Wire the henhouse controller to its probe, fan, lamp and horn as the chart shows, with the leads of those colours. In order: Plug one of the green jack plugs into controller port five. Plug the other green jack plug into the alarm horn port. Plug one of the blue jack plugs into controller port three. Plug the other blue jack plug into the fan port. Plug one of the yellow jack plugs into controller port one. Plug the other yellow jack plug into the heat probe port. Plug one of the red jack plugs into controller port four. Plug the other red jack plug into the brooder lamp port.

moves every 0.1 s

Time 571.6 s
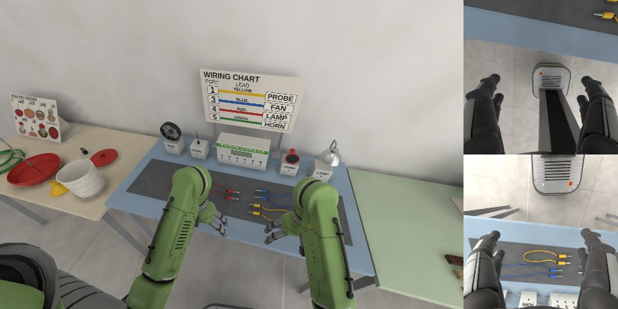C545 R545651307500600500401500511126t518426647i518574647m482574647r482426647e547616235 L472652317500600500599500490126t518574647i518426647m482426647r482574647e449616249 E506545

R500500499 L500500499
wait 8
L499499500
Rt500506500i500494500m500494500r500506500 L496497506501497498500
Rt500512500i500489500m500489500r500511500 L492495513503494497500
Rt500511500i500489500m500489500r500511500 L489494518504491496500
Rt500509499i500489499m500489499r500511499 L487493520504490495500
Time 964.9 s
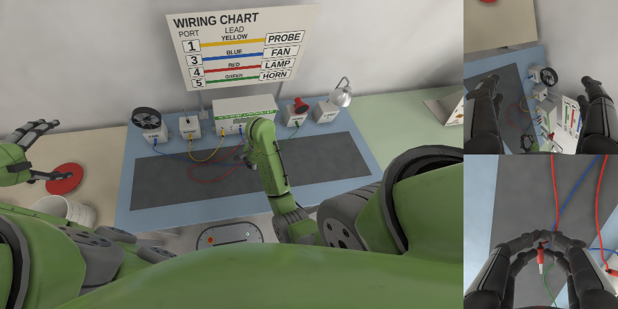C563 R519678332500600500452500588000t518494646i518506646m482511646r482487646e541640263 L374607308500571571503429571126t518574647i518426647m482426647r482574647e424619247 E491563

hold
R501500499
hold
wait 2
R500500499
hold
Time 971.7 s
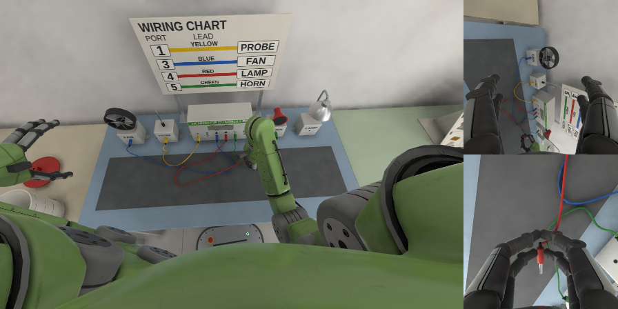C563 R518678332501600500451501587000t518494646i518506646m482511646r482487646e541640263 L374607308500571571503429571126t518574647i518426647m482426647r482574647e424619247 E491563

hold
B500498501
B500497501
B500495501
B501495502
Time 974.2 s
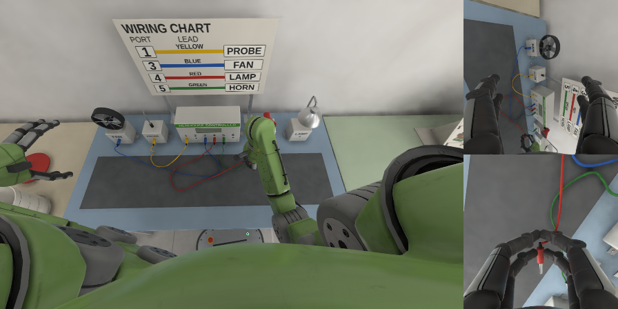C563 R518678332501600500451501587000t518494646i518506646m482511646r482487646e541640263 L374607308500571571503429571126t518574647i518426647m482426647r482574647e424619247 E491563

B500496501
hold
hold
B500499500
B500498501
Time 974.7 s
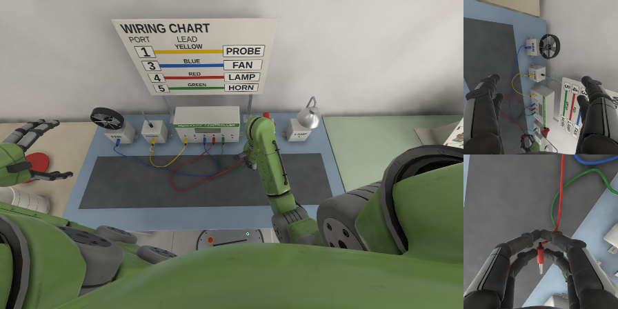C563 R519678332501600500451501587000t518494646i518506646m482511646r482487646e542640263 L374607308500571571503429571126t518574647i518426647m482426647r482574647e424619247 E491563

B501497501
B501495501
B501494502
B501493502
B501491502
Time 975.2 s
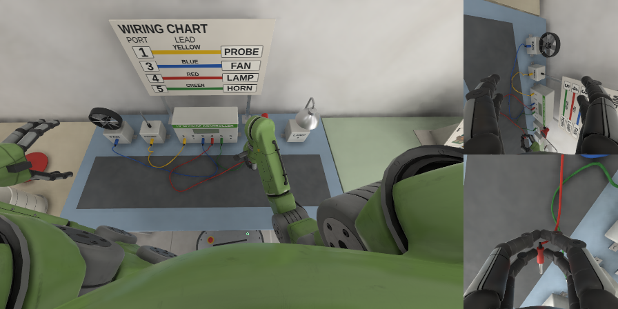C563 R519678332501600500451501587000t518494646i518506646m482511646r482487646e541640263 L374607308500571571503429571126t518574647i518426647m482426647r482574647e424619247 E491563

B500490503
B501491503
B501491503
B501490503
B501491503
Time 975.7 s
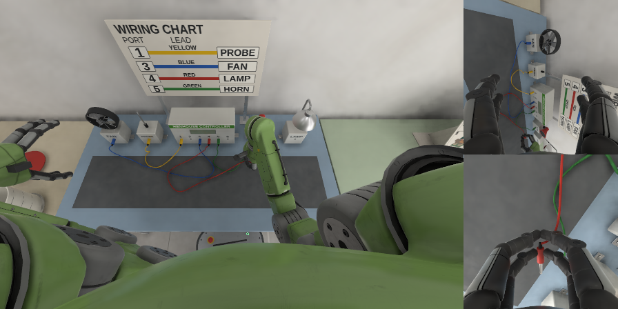C563 R519678332501600500451501587000t518494646i518506646m482511646r482487646e541640263 L374607308500571571503429571126t518574647i518426647m482426647r482574647e424619247 E491563

B501492502
B501492502
B501493502
B500495501
B500497501
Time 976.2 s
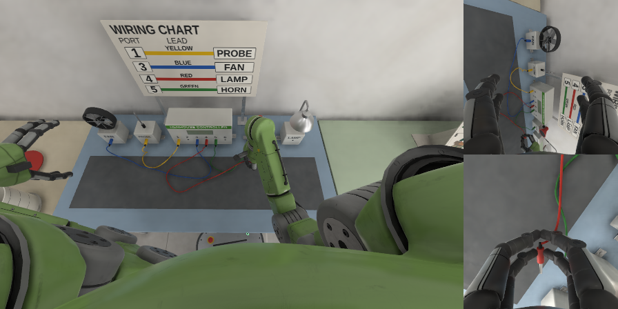C563 R518678332500600500451501587000t518494646i518506646m482511646r482487646e541640263 L374607308500571571503429571126t518574647i518426647m482426647r482574647e424619247 E491563

hold
hold
R501499499
R508498499501498501500
R516498499502496503500
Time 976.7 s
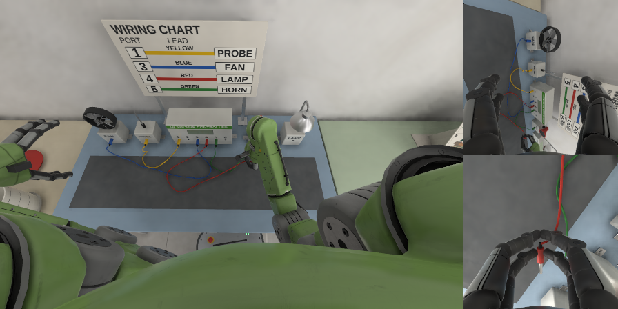C563 R521678332500600500450499586000t518494646i518506646m482511646r482487646e542640262 L374607308500571571503429571126t518574647i518426647m482426647r482574647e424619247 E491563

R522498499502495504500
R525497500503494505500
R527497501504493506500
R527498501504491507500
R526498500504490507500
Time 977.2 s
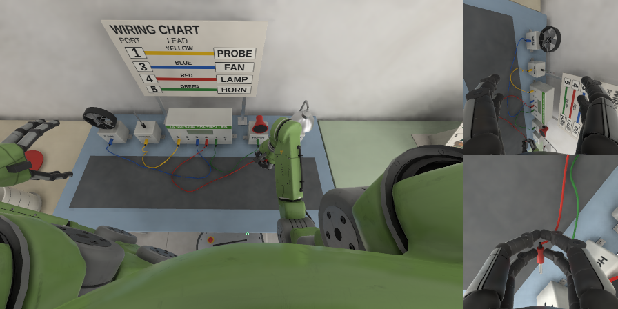C563 R533677333488599505439488579000t518494646i518506646m482511646r482487646e544641258 L374607308500571571503429571126t518574647i518426647m482426647r482574647e424619247 E491563

R526499499504490508500
R526499499505489508500
R526499499505489508500
R526499500505489509500
R525500500505488509500
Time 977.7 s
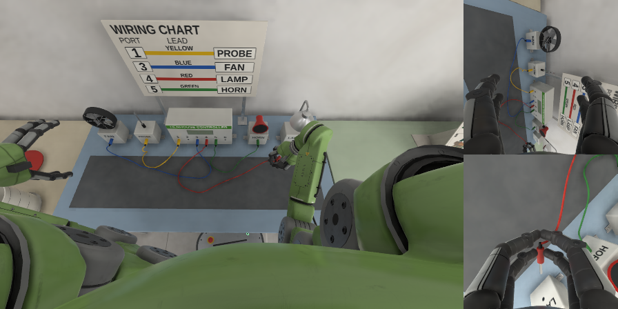C563 R546676333470595509429471564000t518494646i518506646m482511646r482487646e544641257 L374607308500571571503429571126t518574647i518426647m482426647r482574647e424619247 E491563

R524500500506488509500
R523500500506488509500
R522501500506487510500
R521501501505487510500
R520502501505487509500
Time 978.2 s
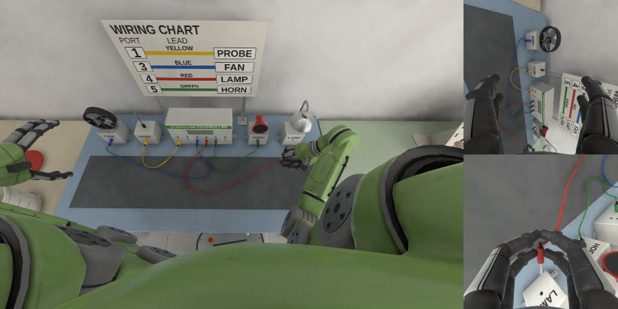C563 R556677334452587510423453543000t518494646i518506646m482511646r482487646e548639262 L374607308500571571503429571126t518574647i518426647m482426647r482574647e424619247 E491563

R518502502505488509500
R517503502505488509500
R517503502506488509500
R516503502506488509500
R514502503505488509500
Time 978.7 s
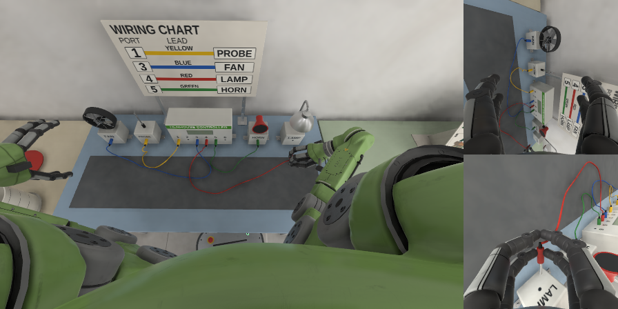C563 R564678335436577505426436521000t518494646i518506646m482511646r482487646e556634271 L374607308500571571503429571126t518574647i518426647m482426647r482574647e424619247 E491563

R513503504505489508500
R512503504505490508500
R511503504504490507500
R510503505504491507500
R509504508503493505500
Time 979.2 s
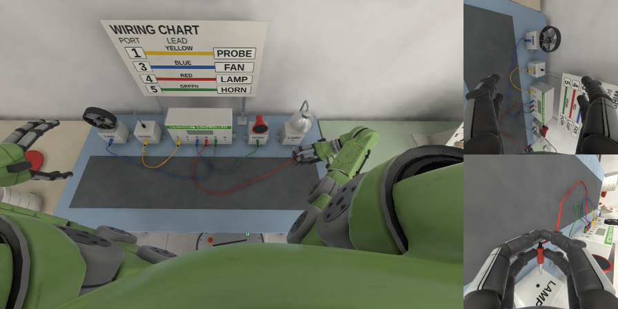C563 R569680338425566498434425503000t518494646i518506646m482511646r482487646e566626281 L374607308500571571503429571126t518574647i518426647m482426647r482574647e424619247 E491563

R508504510503495504500
R505504513502497502500
R503505514
R501503510
hold
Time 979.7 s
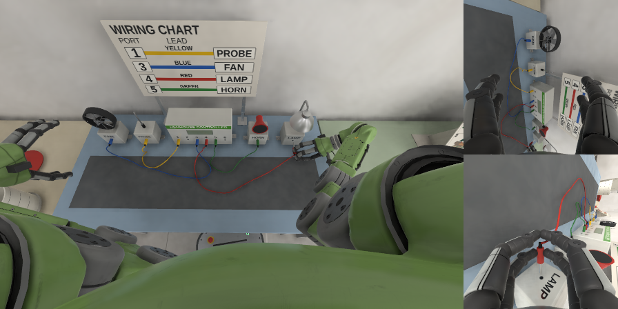C563 R571682344423564496436423499000t518494646i518506646m482511646r482487646e571625288 L374607308500571571503429571126t518574647i518426647m482426647r482574647e424619247 E491563

hold
hold
R500499499
hold
hold
R500499502498498500500
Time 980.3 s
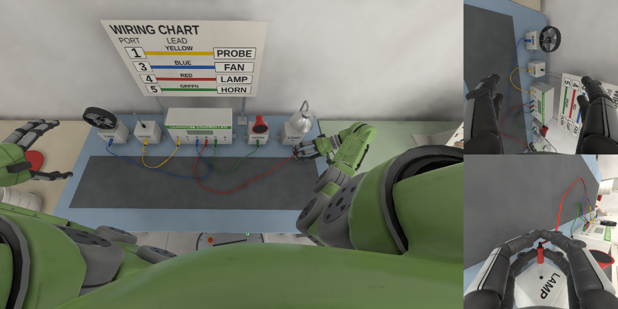C563 R571682344423564496436423499000t518494646i518506646m482511646r482487646e571625288 L374607308500571571503429571126t518574647i518426647m482426647r482574647e424619247 E491563

R501498504497497500500
R501498504497497500500
R500499504
R500499504
R500499504
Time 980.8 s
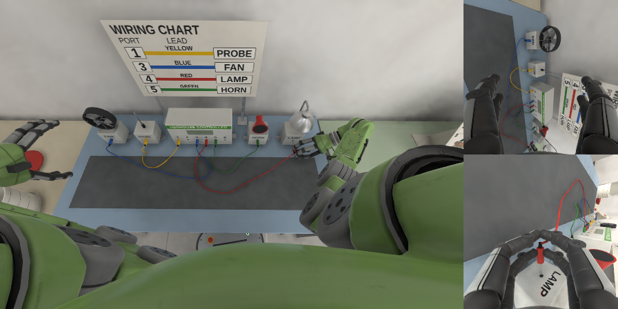C563 R571682347424564491436423500000t518494646i518506646m482511646r482487646e574622293 L374607308500571571503429571126t518574647i518426647m482426647r482574647e424619247 E491563

R500499503
R500499503
R500499503
R499499504
R499499504
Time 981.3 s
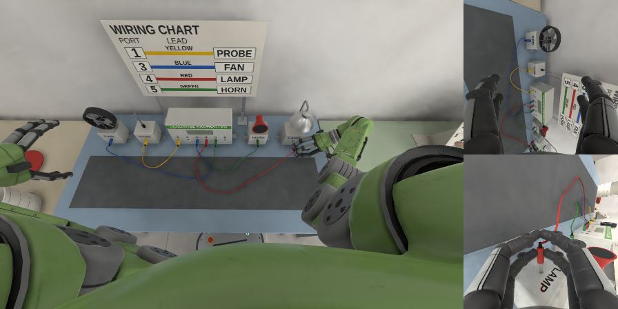C563 R571682349424564491436423500000t518494646i518506646m482511646r482487646e574622295 L374607308500571571503429571126t518574647i518426647m482426647r482574647e424619247 E491563

R500499504
R501499503
R501499503
R500499499
Rt500504498i500494497m500493497r500507497
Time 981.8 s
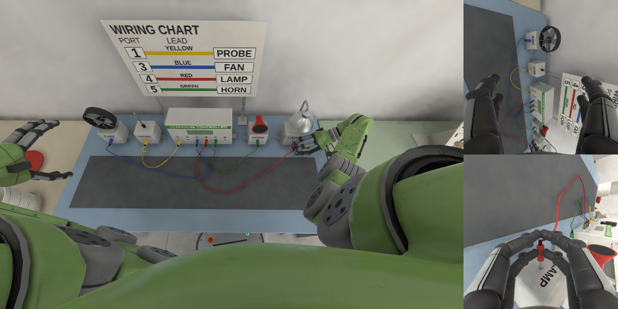C563 R572681351424564491436423500000t518494646i518506646m482508645r482490645e575621297 L374607308500571571503429571126t518574647i518426647m482426647r482574647e424619247 E491563

Rm500495498r500505498
hold
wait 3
Rt500503499i500496498m500497499r500504499
R498501498t500498500i500501499m500501500r500501500
R497502498t500494501i500506501m500504502r500498502
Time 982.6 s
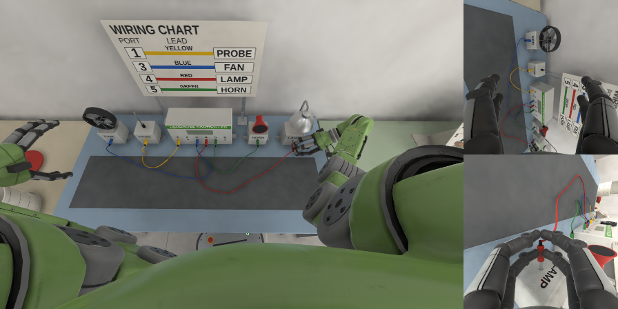C563 R572682350424564492436423500000t518493646i518507645m482509645r482490645e574622296 L374607308500571571503429571126t518574647i518426647m482426647r482574647e424619247 E491563

R496503498t500492501i500507501m500506502r500495502
R495503498t500494501m500506502r500495502
R496503499m500505501r500496501
R497502499
Ri500501500m500501500r500500499
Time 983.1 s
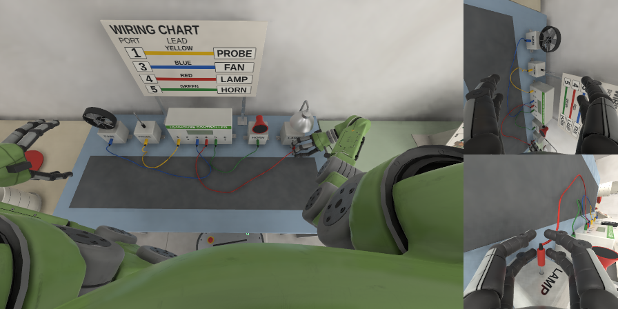C563 R570683350424564491436423500012t518486647i518513646m482516647r482485647e574623295 L374607308500571571503429571126t518574647i518426647m482426647r482574647e424619247 E491563

Rm500499500
Rm500498500
R500499499t500502499i500499499m500498499r500501499
Rt500505498i500493498m500493497r500506498
Rt500502500i500498501m500497500r500501501
Rt500501500i500499500m500498500r500501500
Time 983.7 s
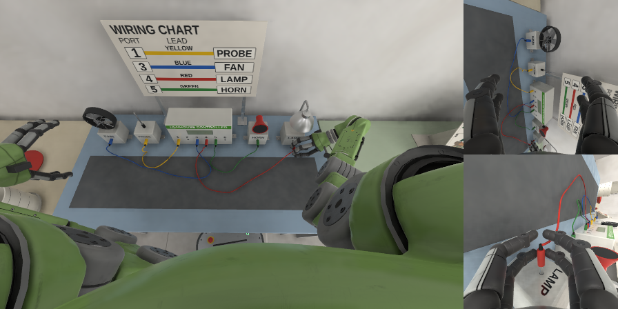C563 R570683350424564491436423500005t518489646i518510646m482513646r482487646e574623295 L374607308500571571503429571126t518574647i518426647m482426647r482574647e424619247 E491563

Rt500502499i500496498m500493498r500506498
Rt500499500i500501500m500499500r500502500
Rt500499501m500499500
Rm500499500r500502500
Rr500503500
Rm500498500
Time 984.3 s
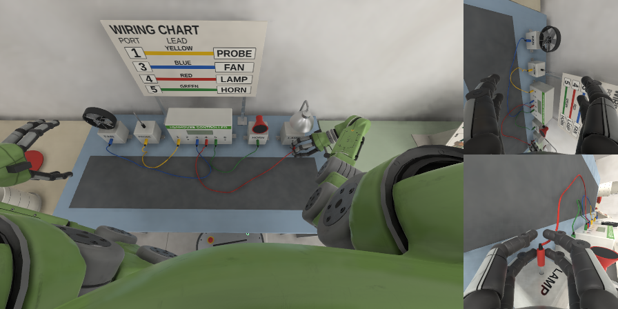C563 R570683350424564491436423500007t518488647i518511646m482513647r482486647e574623295 L374607308500571571503429571126t518574647i518426647m482426647r482574647e424619247 E491563

Rr500504500
Rm500497499
hold
Rm500496499r500504499
Rm500496499r500504498
hold
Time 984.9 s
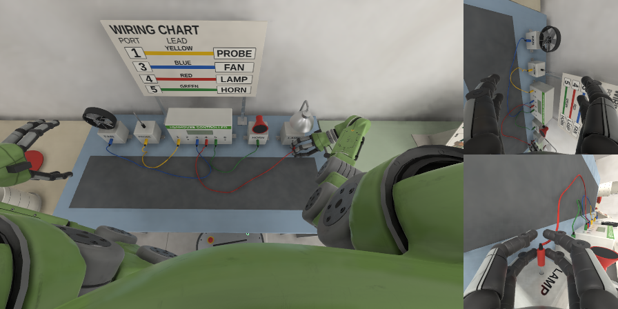C563 R570683350424564491436423500007t518488647i518512646m482513647r482487648e574623295 L374607308500571571503429571126t518574647i518426647m482426647r482574647e424619247 E491563

hold
Rm500496498r500504498
R499499498m500495498
hold
R500499499r500504498
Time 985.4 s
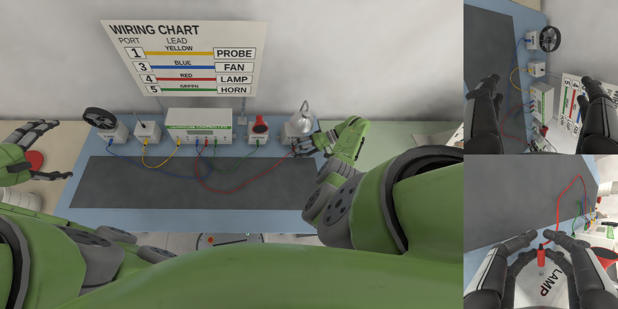C563 R570683350424564491436423500007t518488647i518512646m482513647r482487647e573623295 L374607308500571571503429571126t518574647i518426647m482426647r482574647e424619247 E491563

hold
Rt500502500i500499500m500497499r500503499
Rt500504499i500496499m500493498r500506498
R500498500t500507497i500491497m500489496r500511496
R500498501t500499500i500500501m500497500r500503500
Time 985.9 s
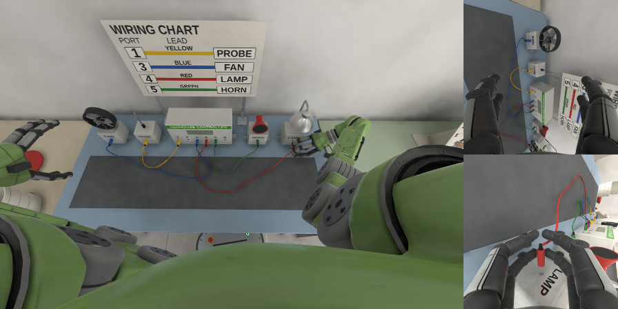C563 R570683350424564491436423500000t518492646i518508645m482512647r482488647e574623295 L374607308500571571503429571126t518574647i518426647m482426647r482574647e424619247 E491563

R500498503t500498501i500502501
R500499504r500503500
R500499504m500496498r500504499
R500499502r500504499
Rm500496498r500504499
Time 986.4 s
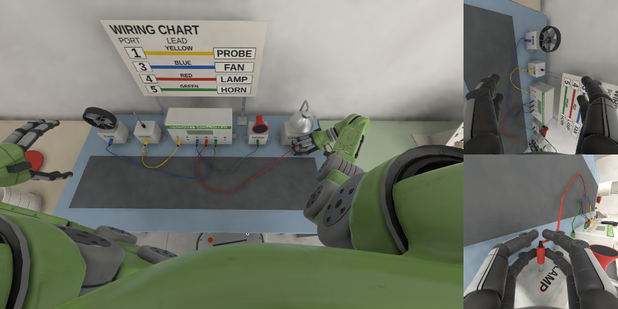C563 R570683352424564491436423500004t518490647i518510646m482512647r482488647e574622297 L374607308500571571503429571126t518574647i518426647m482426647r482574647e424619247 E491563

R501499500r500505499
Rr500505498
Rm500496499
hold
Rt500497500i500503501m500498499r500502498
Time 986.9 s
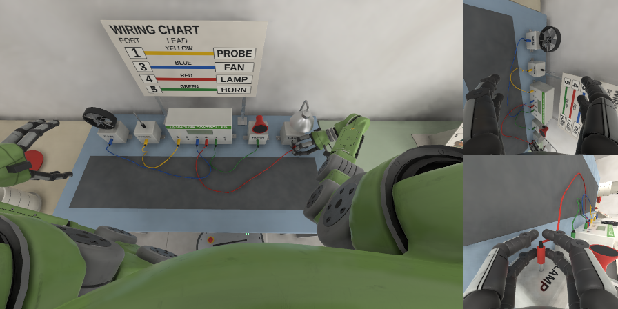C563 R570683352424564491436423500005t518490647i518510646m482512647r482489647e574622297 L374607308500571571503429571126t518574647i518426647m482426647r482574647e424619247 E491563

R500498500i500504500m500499498r500501498
R501498500t500497500i500505500
R502497499m500499498r500501498
R502497499i500504501
Ri500504501r500501499
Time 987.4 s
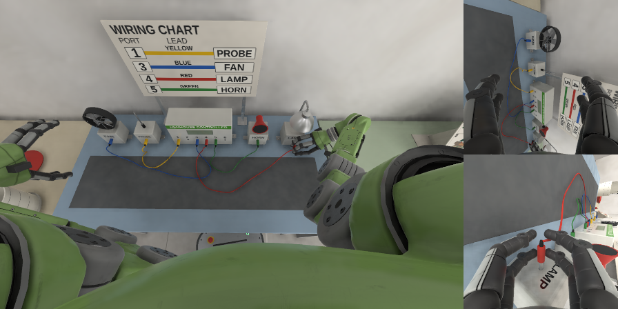C563 R571682352424564491436423500011t518486647i518514646m482514646r482487646e575622297 L374607308500571571503429571126t518574647i518426647m482426647r482574647e424619247 E491563

R501499499
Rt500502500i500499501m500500499r500499500
Rt500504499i500496499m500496499r500503499
Rt500507497i500490496m500491497r500508497
Rt500507497i500490496m500489497r500510497
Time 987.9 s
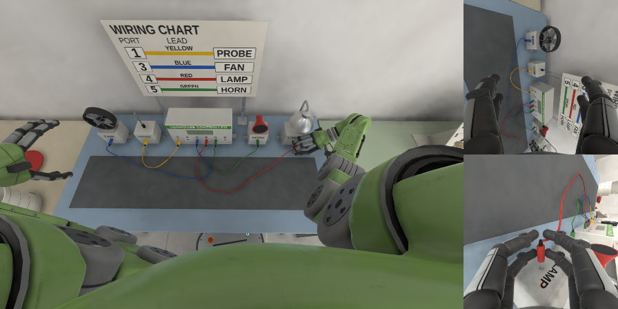C563 R571682352424564491436423500002t518492645i518509645m482513646r482487646e575622297 L374607308500571571503429571126t518574647i518426647m482426647r482574647e424619247 E491563

R500499499
hold
Rt500495503i500505503m500499501r500501501
Rt500495502
Rr500502500
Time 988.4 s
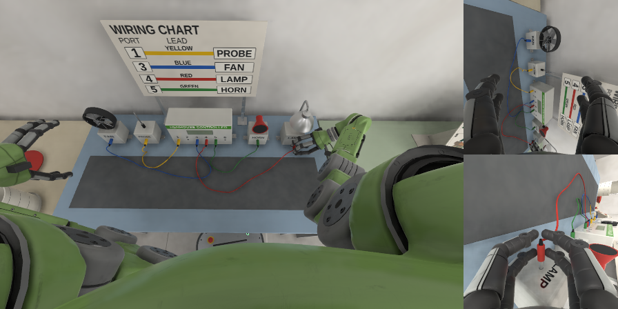C563 R571682352424564491436423500005t518489646i518510646m482514648r482486647e575622297 L374607308500571571503429571126t518574647i518426647m482426647r482574647e424619247 E491563

Rm500497499
Rr500503499
Ri500499500m500496499
R500499500t500504499i500495498m500491497r500508497
Rt500507497i500490496m500487495r500512495
R500499502
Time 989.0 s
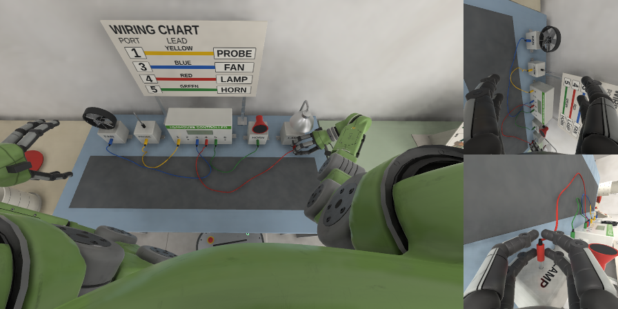C563 R571682352424564491436423500000t518492645i518507645m482512647r482487647e575621298 L374607308500571571503429571126t518574647i518426647m482426647r482574647e424619247 E491563

R499499503t500498501i500503501m500498499r500504499
R499498504i500506502m500498499
R500498504i500506502m500497499r500505499
Rt500499501i500505502m500495499
R500499501r500506499
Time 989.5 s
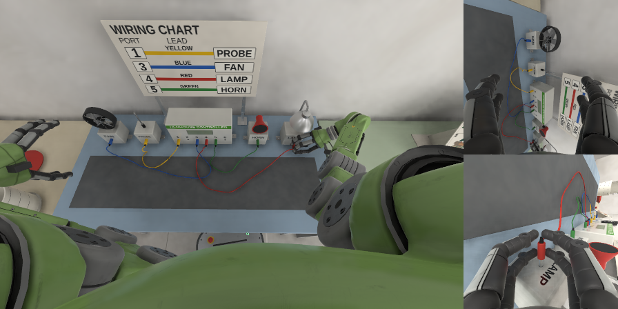C563 R571682354424564491436423500004t518490646i518509646m482514648r482487647e575621299 L374607308500571571503429571126t518574647i518426647m482426647r482574647e424619247 E491563

R500499499m500493498
Rr500506498
Rm500492497
Rm500491497r500507498
Rm500490496r500507497
hold
Rt500505500i500497501m500494498r500505498
Ri500495500m500496499r500503499
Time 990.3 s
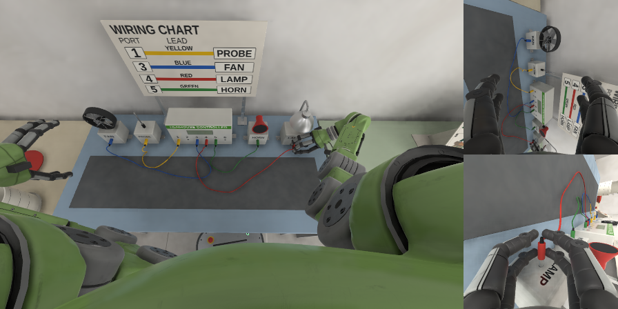C563 R571682353424564491436423500003t518490647i518509647m482514648r482488648e575621299 L374607308500571571503429571126t518574647i518426647m482426647r482574647e424619247 E491563

R500498500t500506500i500495500m500497499r500503499
Rt500506500i500494500r500503499
Rt500506500i500493500
Rt500504498i500494497m500493497r500507497
Rt500515492i500478488m500477490r500524489
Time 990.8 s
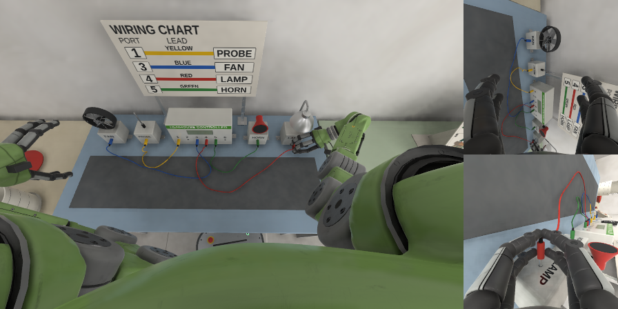C563 R571682354424564491436423500000t519496648i518507649m482513648r482486648e575621299 L374607308500571571503429571126t518574647i518426647m482426647r482574647e424619247 E491563

Rt500525484i500465476m500463479r500537478
Rt500529480i500459469m500458472r500543471
Rt500528481i500459470
Rm500460473r500543472
hold
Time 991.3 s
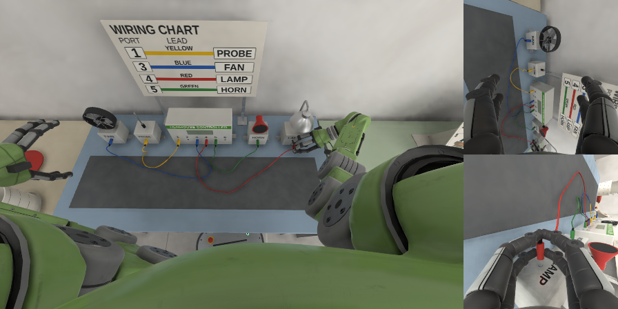C563 R571682353424564491436423500000t519498646i518506647m482511647r482488647e575621299 L374607308500571571503429571126t518574647i518426647m482426647r482574647e424619247 E491563

hold
hold
hold
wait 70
R500499500
R500499501
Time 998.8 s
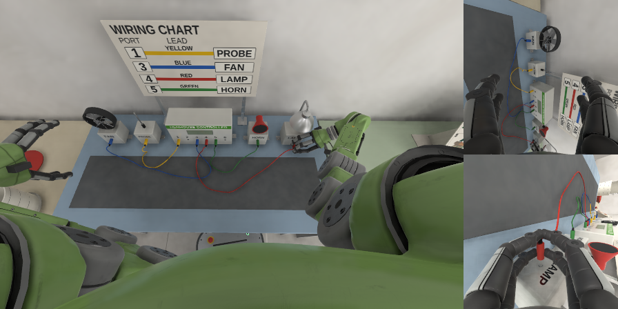C563 R571682354424564491436423500000t519498646i518506647m482511647r482488647e575621299 L374607308500571571503429571126t518574647i518426647m482426647r482574647e424619247 E491563

R501498503
R501498504
R501498504
hold
hold
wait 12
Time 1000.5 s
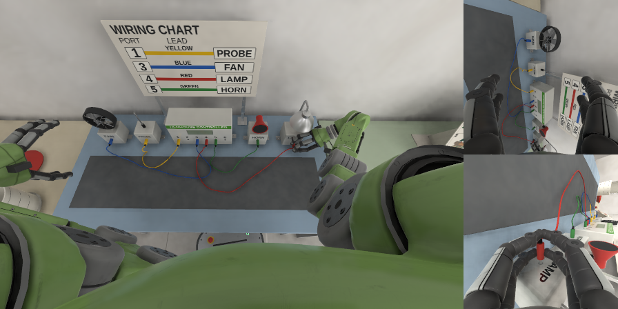C563 R571682355424564491436423500000t519498646i518506647m482511647r482488648e576620300 L374607308500571571503429571126t518574647i518426647m482426647r482574647e424619247 E491563

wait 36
Rt499526483i500460472m500461474r500542473
R500499500t499515490i500473482m500472484r500530483
Rt499495498i500497495m500494496r500508495
R501498499t500483500i500513499m500508499r500493499
R501498495t500483501i500516500m500510500r500492499
R500498492i500518501m500511500r500492499
